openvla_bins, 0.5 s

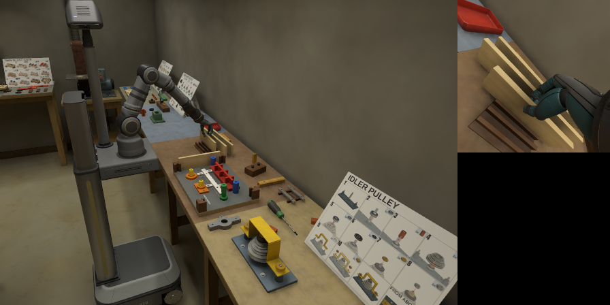R -135 -106 1852, -2 91 42, 89 -17 42, 7, tips 13 28 104, 17 47 106, 4 48 105. Base. Camera 765, 2 -91 -42

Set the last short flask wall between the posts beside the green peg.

128 101 115 128 128 128 0 128 128 128 128 128 128 128 128 128 128 128 128
